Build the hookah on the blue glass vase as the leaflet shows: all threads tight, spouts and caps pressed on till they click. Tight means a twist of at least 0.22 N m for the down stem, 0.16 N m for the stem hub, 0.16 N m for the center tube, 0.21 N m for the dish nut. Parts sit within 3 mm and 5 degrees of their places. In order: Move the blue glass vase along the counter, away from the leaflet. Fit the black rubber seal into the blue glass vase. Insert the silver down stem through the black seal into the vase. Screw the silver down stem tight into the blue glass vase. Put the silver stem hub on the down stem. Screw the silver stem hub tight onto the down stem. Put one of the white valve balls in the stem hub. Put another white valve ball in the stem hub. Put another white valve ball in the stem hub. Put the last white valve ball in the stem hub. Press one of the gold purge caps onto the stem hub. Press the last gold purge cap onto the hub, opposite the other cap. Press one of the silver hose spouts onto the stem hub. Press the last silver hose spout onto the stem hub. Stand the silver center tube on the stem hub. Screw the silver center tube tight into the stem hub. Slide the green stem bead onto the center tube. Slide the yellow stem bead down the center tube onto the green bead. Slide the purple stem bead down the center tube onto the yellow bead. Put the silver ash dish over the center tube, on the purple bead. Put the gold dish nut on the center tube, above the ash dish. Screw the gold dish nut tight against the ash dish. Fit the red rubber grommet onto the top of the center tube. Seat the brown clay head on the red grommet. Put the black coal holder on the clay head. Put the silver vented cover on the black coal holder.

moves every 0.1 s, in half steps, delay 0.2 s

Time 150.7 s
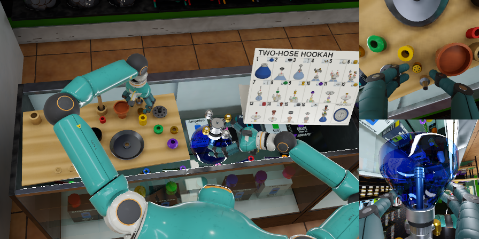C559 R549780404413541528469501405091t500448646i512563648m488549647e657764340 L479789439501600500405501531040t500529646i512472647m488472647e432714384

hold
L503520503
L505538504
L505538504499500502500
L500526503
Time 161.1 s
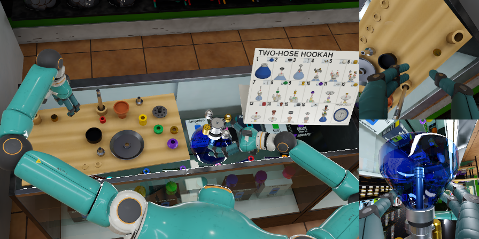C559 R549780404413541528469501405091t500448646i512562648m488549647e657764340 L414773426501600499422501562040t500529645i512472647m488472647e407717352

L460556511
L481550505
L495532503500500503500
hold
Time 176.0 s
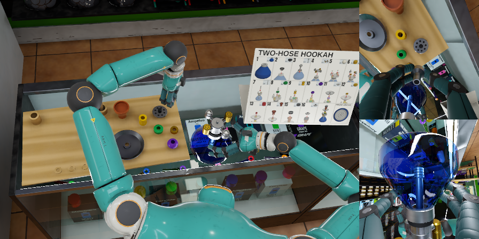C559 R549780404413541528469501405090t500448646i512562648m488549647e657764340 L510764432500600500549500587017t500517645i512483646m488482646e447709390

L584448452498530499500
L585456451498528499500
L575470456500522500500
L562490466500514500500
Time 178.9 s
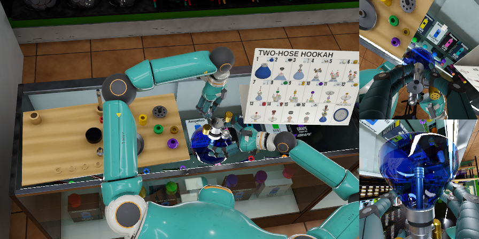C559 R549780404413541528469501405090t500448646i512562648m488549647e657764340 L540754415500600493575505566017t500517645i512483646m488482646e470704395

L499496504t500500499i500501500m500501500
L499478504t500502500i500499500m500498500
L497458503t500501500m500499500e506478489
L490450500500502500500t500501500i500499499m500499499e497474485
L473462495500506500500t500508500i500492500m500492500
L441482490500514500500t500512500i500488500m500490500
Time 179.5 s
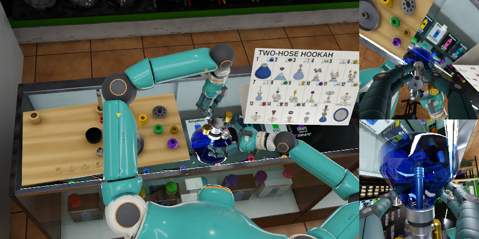C559 R549780404413541528469501405090t500448646i512562648m488549647e657764340 L540750415500600493575505566020t500519645i512482646m488480647e471702394

L413502483500522500500m500491500
L399522478500528500500
L397534480503534500500
L399540481503538500500
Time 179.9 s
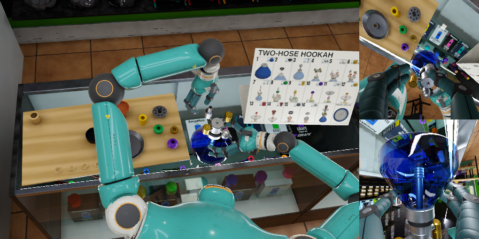C559 R549780404413541528469501405090t500448646i512562648m488549647e657764340 L528745412499600494581504558039t500529645i512472646m488472647e460700391

L400540480500538500500
L401540478500536500500e410522452
L400540480502536501500e412522443
L400542480502536501500e416524435
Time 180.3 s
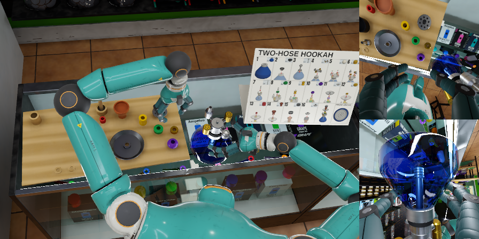C559 R549780404413541528469501405090t500448646i512562648m488549647e657764340 L506753407499600496594503534043t500531645i512470646m488470646e438706384

L400542480501536498500
L400540480501536498500
L400542480500536500500
L402542481501536498500
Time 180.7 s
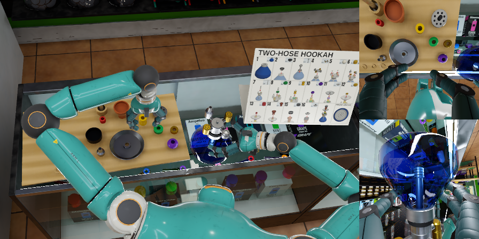C559 R549780404413541528469501405090t500448646i512562648m488549647e657764340 L484762402499600498600501508043t500531645i512470646m488470646e419711370

L402546481501536498500
L404552481501530498500
L413558483500522500500
L435558488500516500500
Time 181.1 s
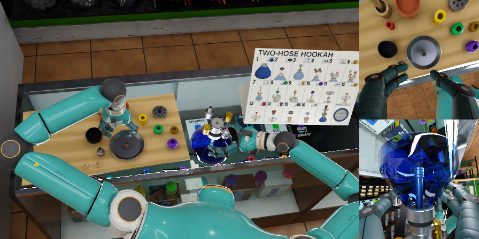C559 R549780404413541528469501405090t500448646i512562648m488549647e657764340 L462771398500600499598500481043t500531645i512470646m488470646e406715350

L460550492500510500500
L481528497
hold
L500502503
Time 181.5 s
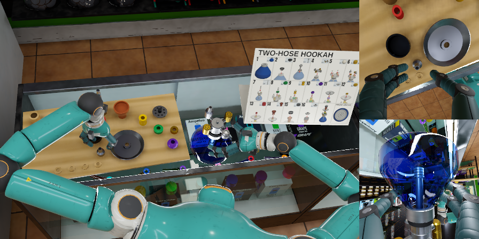C559 R549780404413541528469501405090t500448646i512562648m488549647e657764340 L448783394501600499595499468043t500531645i512470646m488470646e402716337

hold
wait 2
L502520501
L504540501
L503546503
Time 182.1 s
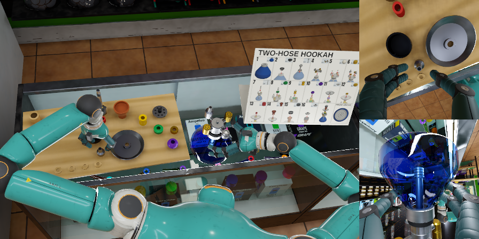C559 R549780404413541528469501405090t500448646i512562648m488549647e657764340 L447784394500600500595500468043t500531645i512470646m488470646e402716336

L502542501
L500534500
L500524503
L500514503
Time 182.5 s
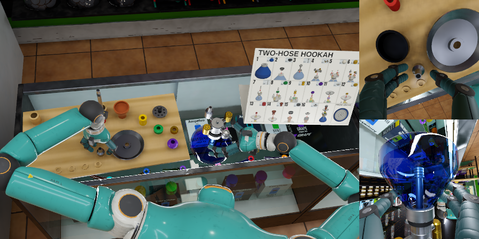C559 R549780404413541528469501405090t500448646i512562648m488549647e657764340 L448793394500600500595500468043t500531645i512470646m488470646e402717339

hold
hold
L499502502500500500500t500496501i500504501m500504501
L499500502
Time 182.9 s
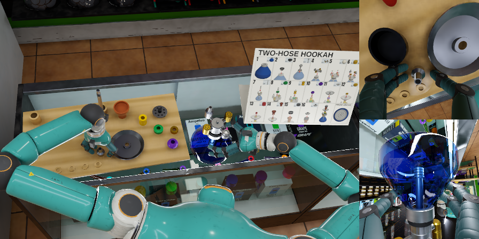C559 R549780404413541528469501405090t500448646i512562648m488549647e657764340 L448796394500600500595500468043t500531645i512470646m488470646e402717339

Lt500496500i500504500m500504500
L502500501t500495500i500505500m500505500
Lt500495500i500506500m500506500
Lt500495500m500505500
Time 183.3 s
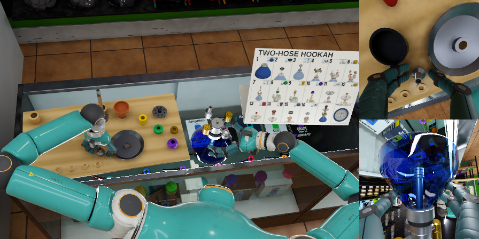C559 R549780404413541528469501405090t500448646i512562648m488549647e657764340 L448795394500600500595500468036t500527645i512474647m488473647e402717339

Lt500495500i500505500m500505500
Lt500495500i500506500m500505500
Lt500495500m500505500
L499498502t500495500i500505500m500505500
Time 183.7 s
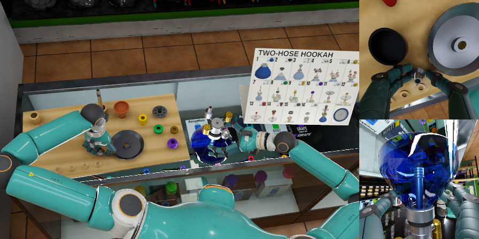C559 R549780404413541528469501405090t500448646i512562648m488549647e657764340 L448795394500600500595500468024t500521645i512479647m488479647e402717339

L499486502t500497499i500503499m500503499
L500476503t500491496i500507497m500507497
L502482501t500484493i500512495m500512495
Lt500482492i500513495m500513495
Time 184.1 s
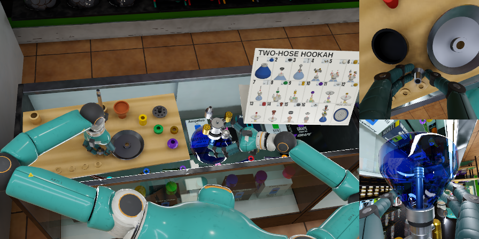C559 R549780404413541528469501405090t500448646i512562648m488549647e657764340 L448793394500600500595500468020t500519646i512482647m488481647e402717339

L499500502
Lm500513496
L499496502t500485494
L502472501
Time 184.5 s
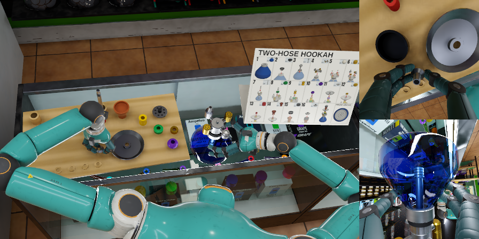C559 R549780404413541528469501405090t500448646i512562648m488549647e657764340 L448792394500600500595500468017t500517645i512483646m488482646e402716338

L509446502
L534432502500498500500
L566430502500494500500
L586436503500490500500
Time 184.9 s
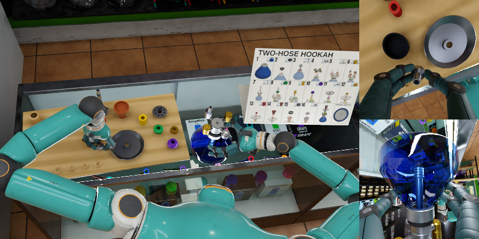C559 R549780404413541528469501405090t500448646i512562648m488549647e657764340 L450784394500600500595500469017t500517645i512483646m488482646e402716337

L593444504497488500500
L597454502497486500500e539488584
L600458502498484499500
L601460503500484500500
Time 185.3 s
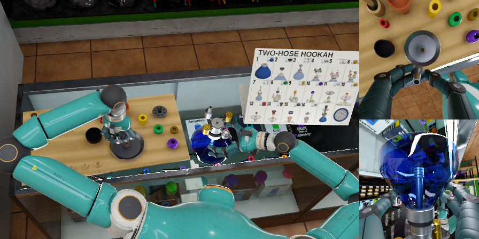C559 R549780404413541528469501405090t500448646i512562648m488549647e657764340 L468770394500600500597500476017t500517645i512483646m488482646e406715350

L601462503500484500500
L603460505500484497500
L601460503498484499500
L600462502500484500500e585466560
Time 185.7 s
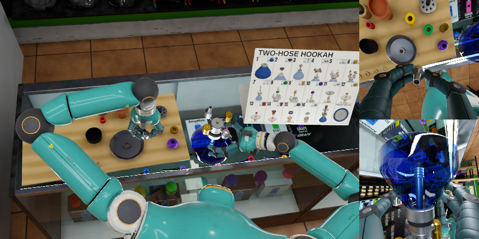C559 R549780404413541528469501405090t500448646i512562648m488549647e657764340 L490761395499600500599501488017t500517645i512483646m488482646e418711369

L601462503500484500500e590464551
L600460505498484499500e592466543
L601460503500484497500
L600460502501484498500
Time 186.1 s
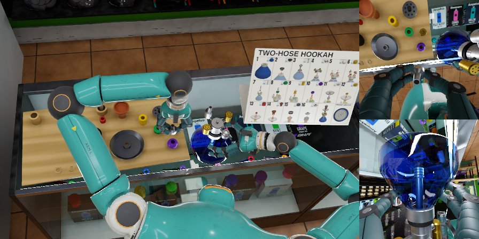C559 R549780404413541528469501405090t500448646i512562648m488549647e657764340 L512752395499600500600501500017t500517645i512483646m488482646e437704382

L600462502500484500500
L601468503500486500500
L603476505501486498500
L591498506501488498500e586486503
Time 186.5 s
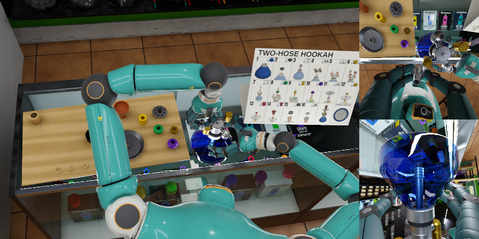C559 R549780404413541528469501405090t500448646i512562648m488549647e657764340 L534743395499600500599501512016t500517645i512483646m488482646e459698389

L574522504500492500500
L544540503
L519544503500498497500
L503530503
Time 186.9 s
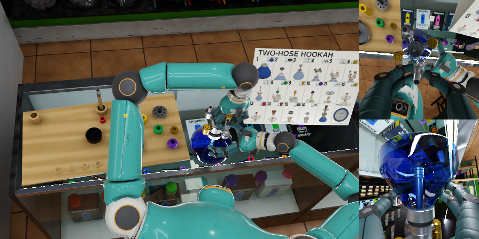C559 R549780404413541528469501405090t500448646i512562648m488549647e657764340 L553745396499600500598501519016t500517645i512483646m488483646e478695390

hold
hold
hold
L500508503496500505500
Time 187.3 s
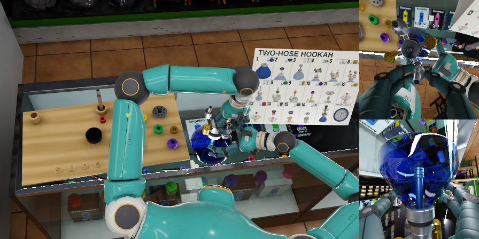C559 R549780404413541528469501405090t500448646i512562648m488549647e657764340 L554750396500600500598500520016t500517645i512483646m488483646e480698392

L497512503492500509500
L497514503492500509500
L499512504
L500512503499500502500
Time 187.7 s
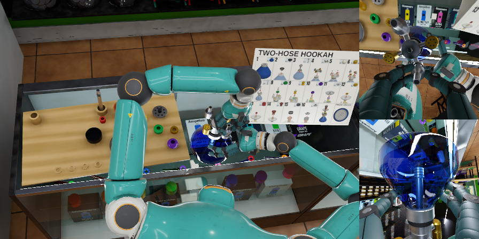C559 R549780404413541528469501405090t500448646i512562648m488549647e657764340 L553751396496600496598505520016t500517645i512483646m488483646e481698392

L500512503
L499512502
L499512502
L500512503
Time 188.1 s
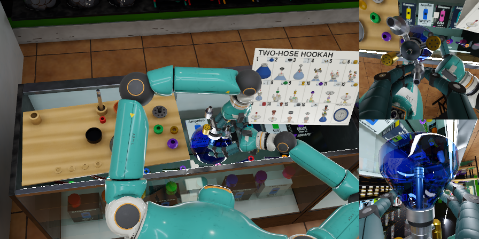C559 R549780404413541528469501405090t500448646i512562648m488549647e657764340 L553754396494600495598506520016t500517645i512483646m488483646e483700393

L500512503
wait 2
L500502503
L500496503
L500494503
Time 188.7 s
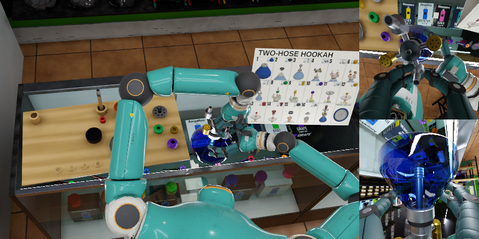C559 R549780404413541528469501405090t500448646i512562648m488549647e657764340 L553755396495600496598506520016t500516644i512483646m488482646e482700393

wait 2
L500498503t500492498i500507498m500507498
Lt500499500i500501500m500501500
L500480503t500501500i500499500m500498500
L499462502t500499499i500500499m500500499
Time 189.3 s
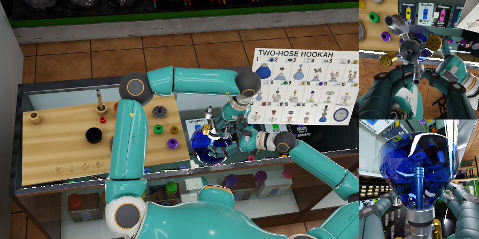C559 R549780404413541528469501405090t500448646i512562648m488549647e657764340 L553754396495600495598506520017t500517645i512483647m488482647e482700393

L493450505t500500499i500500499m500500499
L481456510t500504500i500496500m500497500
L454466521499498502500
L426476532500494500500t500504500e434492492
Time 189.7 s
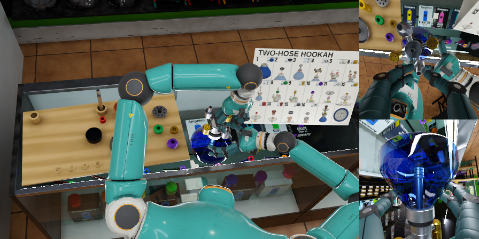C559 R549780404413541528469501405090t500448646i512562648m488549647e657764340 L552746396495600495598506520019t500518645i512482646m488481646e482698392

L408490538501492498500t500502500
L403498539501492498500
L400510542500492500500
L402512543500490500500
